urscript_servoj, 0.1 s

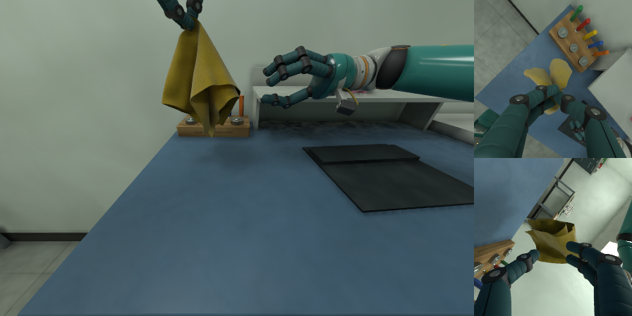R joints 57 45 -40 70 -37 70 56, 522 -66 1014, -11 99 -13, -65 3 76, 40, tips 0 -29 145, 12 28 146, -12 28 147. L joints 129 49 -104 88 -64 71 12, 525 80 1116, 21 -5 -98, 68 -71 19, 0, tips 0 8 145, 12 1 145, -12 -3 146. Torso joints 480. Base. Head 0 31. Camera 198 0 1057, 85 0 -52, 0 -100 0
servoj([1.0009, 0.7791, -0.6899, 1.2289, -0.6518, 1.2203, 0.9718]) # right
rq_move(174) # right
set_thumb([0.000, -0.029, 0.145]) # right
set_index([0.012, 0.028, 0.146]) # right
set_middle([-0.012, 0.028, 0.147]) # right
servoj([2.2526, 0.8619, -1.8120, 1.5308, -1.1181, 1.2378, 0.2119]) # left
rq_move(255) # left
set_thumb([0.000, 0.008, 0.145]) # left
set_index([0.012, 0.001, 0.145]) # left
set_middle([-0.012, -0.003, 0.146]) # left
set_torso([0.480])
set_base([0.000, 0.000, 0.0000])
set_head([-0.0018, 0.5484])

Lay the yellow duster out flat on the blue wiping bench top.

servoj([1.0157, 0.7966, -0.6838, 1.2600, -0.6999, 1.2155, 0.8952]) # right
rq_move(175) # right
servoj([2.2428, 0.8727, -1.7851, 1.5309, -1.1298, 1.2548, 0.0709]) # left
set_thumb([0.000, -0.006, 0.137]) # left
set_index([0.012, 0.010, 0.141]) # left
set_middle([-0.012, 0.009, 0.140]) # left
set_base([0.000, 0.000, 0.0001])
